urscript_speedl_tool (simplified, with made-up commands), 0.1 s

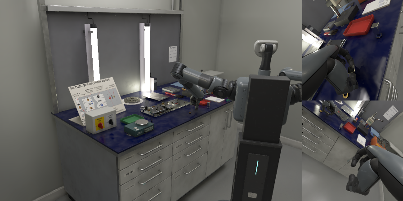R 895 558 1804, 0 100 0, -66 0 75, 10, tips 17 28 108, 26 65 109, 6 44 75, -13 40 67. L 371 703 1901, 2 100 -2, 10 -2 -99, 5, tips 17 -30 107, 25 -60 109, 6 -44 67, -13 -40 60. Base. Camera 733, 0 32 95, 100 0 0

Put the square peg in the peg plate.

right: speedl(in_tool([0.000, 0.000, 0.000, 0.00, 0.00, 0.00]), a=5)
right: rq_move(228)
right: set_thumb([0.000, 0.000, 0.000])
right: set_index([0.000, 0.000, 0.000])
right: set_middle([0.000, 0.000, 0.000])
right: set_ring([0.000, 0.000, 0.000])
left: speedl(in_tool([0.000, 0.004, -0.027, 0.00, 0.00, 0.00]), a=5)
left: rq_move(255)
left: set_thumb([0.000, 0.000, 0.000])
left: set_index([0.000, 0.000, 0.000])
left: set_middle([0.000, 0.000, 0.000])
left: set_ring([0.000, 0.000, 0.000])
set_base([0.000, 0.000, 0.00])
